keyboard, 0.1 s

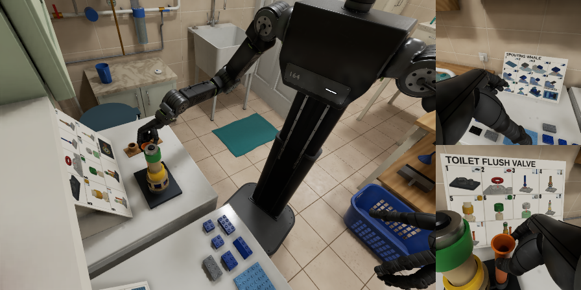R -207 570 513, 0 81 -58, -100 1 1, 13, tips 13 20 104, 13 54 105, 6 38 54, -9 35 48, -18 34 44. L 291 324 122, -59 77 25, 38 -1 92, 81, tips 13 10 103, 18 -89 104, 3 -90 105, -11 -90 102, -24 -88 86. Base. Camera 1581, 6 71 70, 100 -9 0

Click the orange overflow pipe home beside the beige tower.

R> f3 x13
